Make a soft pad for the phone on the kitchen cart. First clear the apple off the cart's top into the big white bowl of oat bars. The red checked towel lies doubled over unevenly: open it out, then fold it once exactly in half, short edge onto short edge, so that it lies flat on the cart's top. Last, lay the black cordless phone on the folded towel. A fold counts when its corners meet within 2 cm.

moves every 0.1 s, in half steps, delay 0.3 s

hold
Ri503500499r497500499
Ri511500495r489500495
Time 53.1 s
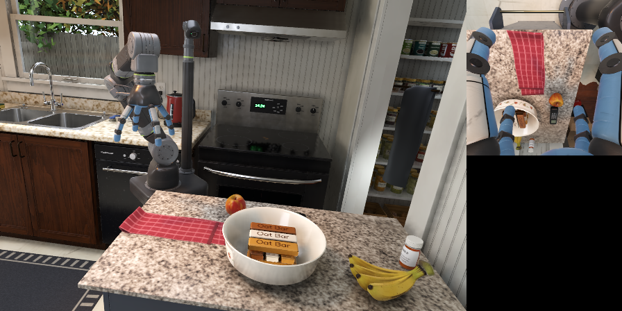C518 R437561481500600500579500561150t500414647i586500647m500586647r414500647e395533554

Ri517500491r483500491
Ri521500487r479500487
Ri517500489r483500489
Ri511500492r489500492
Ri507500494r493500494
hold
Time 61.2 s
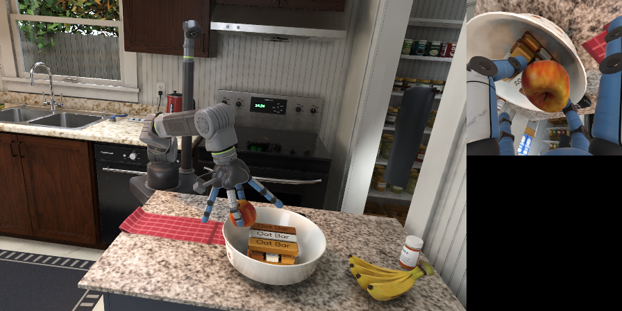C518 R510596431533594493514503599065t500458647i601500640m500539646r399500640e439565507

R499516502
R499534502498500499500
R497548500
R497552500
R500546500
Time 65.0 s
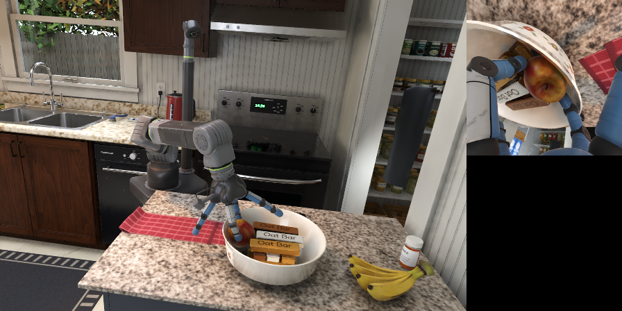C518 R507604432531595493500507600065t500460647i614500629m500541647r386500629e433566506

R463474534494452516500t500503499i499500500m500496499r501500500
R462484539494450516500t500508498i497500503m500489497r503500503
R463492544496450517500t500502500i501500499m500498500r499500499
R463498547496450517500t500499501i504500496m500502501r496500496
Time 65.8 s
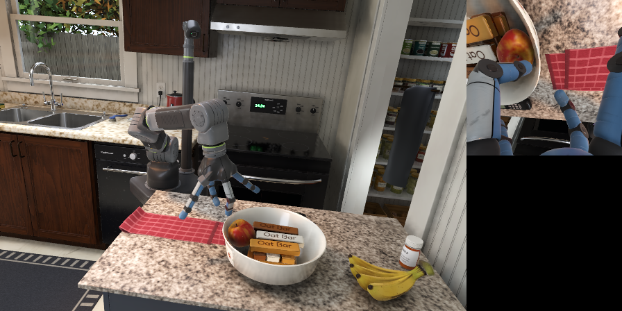C518 R496596443516599499448509585053t500465647i613500631m500534646r387500631e428560509

R466510547497452516500
R470516542497452516500
R471524538497452516500e468498507
R473536535497450513500
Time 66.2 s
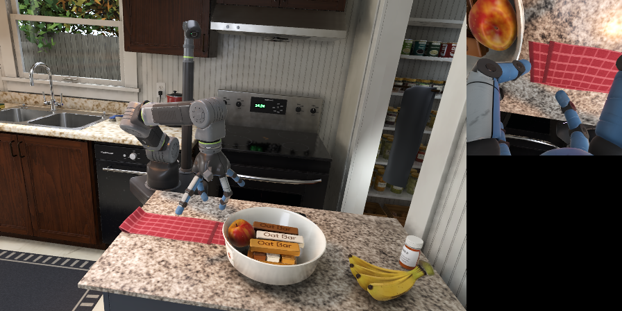C518 R490597451508600500427505568055t500465647i615500629m500535646r385500629e421557512

R474552531498450509500
R478570526500448503500
R483586520502448501500
R487590515502452501500
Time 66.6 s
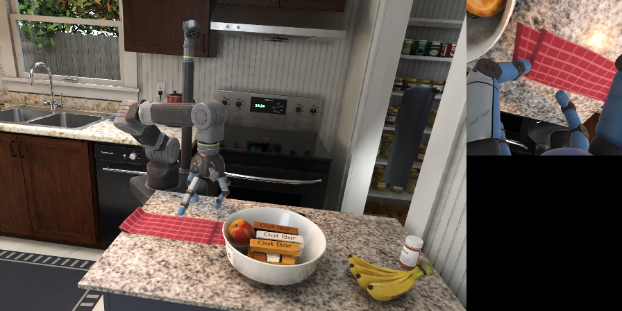C518 R485601456501600500413501549055t500465647i615500629m500535646r385500629e417556513

R491584511500458500500
R494566508500468500500
hold
hold
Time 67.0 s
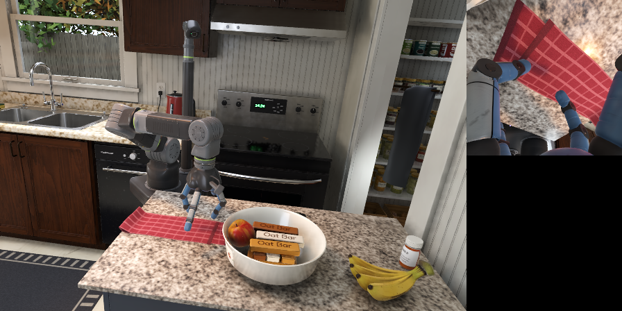C518 R483616459499600500402500521055t500465647i615500629m500535646r385500629e409561512

R500506500
hold
hold
hold
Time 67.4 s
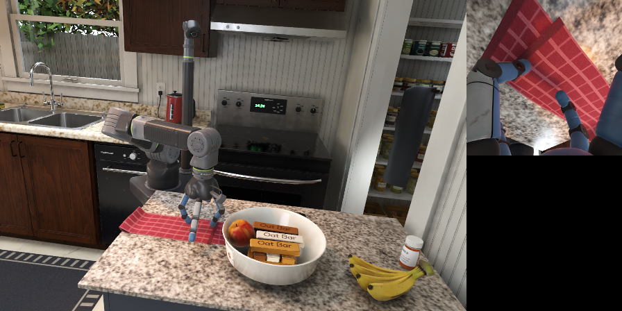C518 R482621459500600500401500512055t500465647i615500629m500535646r385500629e407563511

R500502500
R500508500
R500512500
R500514500
R501516498
R501516498
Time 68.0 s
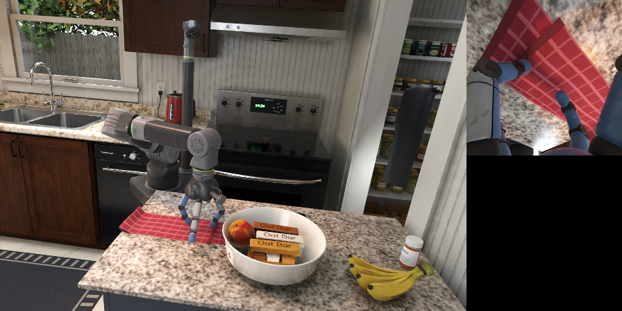C518 R482621459500600500401500512055t500465647i615500629m500535646r385500629e407563511

R500516500
R500516500
R500516500
R500516500
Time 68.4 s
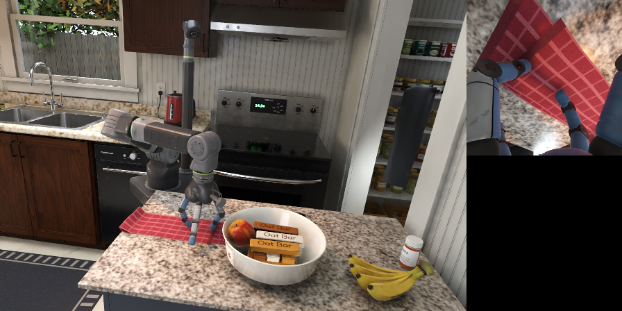C518 R482623459500600500401500512055t500465647i615500629m500535646r385500629e407564511

R500500500
hold
hold
Rm499500501
